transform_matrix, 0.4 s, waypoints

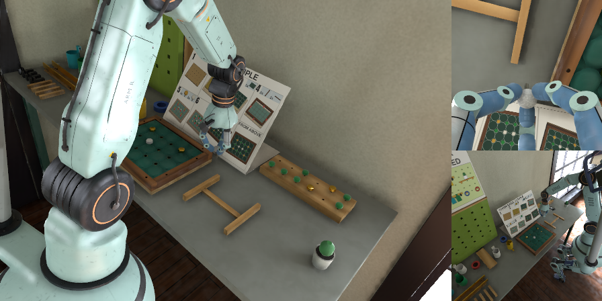R 384 -29 106, 0 -1 -100, 49 87 -1, 15, tips 0 -14 146, 13 8 146, -14 9 146. Base. Camera -320 -393 678, 73 35 -59, 50 -86 12
matrix: -0.870 0.493 0.001 0.384 0.493 0.870 -0.008 -0.029 -0.005 -0.006 -1.000 0.106; gripper: 0.015; thumb: 0.000 -0.014 0.146; index: 0.013 0.008 0.146; middle: -0.014 0.009 0.146
base: 0.000 0.000 0.000

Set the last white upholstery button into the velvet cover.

matrix: -0.882 0.470 0.000 0.347 0.470 0.882 0.001 0.128 0.001 0.001 -1.000 0.105; gripper: 0.000; thumb: 0.000 -0.002 0.140; index: -0.002 -0.001 0.138; middle: 0.001 -0.001 0.137
